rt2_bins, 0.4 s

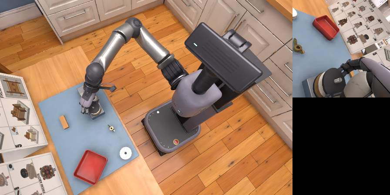R 503 -185 888, 0 0 -100, 89 46 0, 50, tips 13 6 105, 20 70 105, 5 68 105, -8 34 51. Base. Camera 442 142 1640, -23 -31 -92, -87 49 6

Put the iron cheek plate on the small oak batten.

0 130 129 149 128 128 128 143 128 128 128 128 128 128 128 128 128 128 128 127 128 128 128
